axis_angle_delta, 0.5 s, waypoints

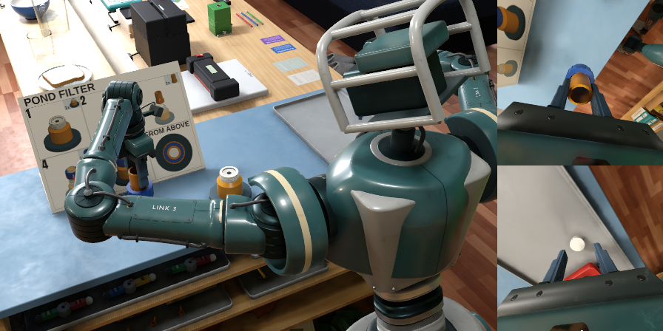R 593 -362 62, -2 0 -100, -43 -90 0, 51. L 465 364 176, -1 0 -100, -96 -27 1, 37. Base. Camera -628 575 1002, 73 -33 -60, -42 -91 -3

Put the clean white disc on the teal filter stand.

right position: 0.1 0.7 -4.0; rotation: -0.64 -0.77 0.04 0.5
left position: 0.0 0.0 0.1; gripper: 0.0
base: 0.0 0.0 0.0
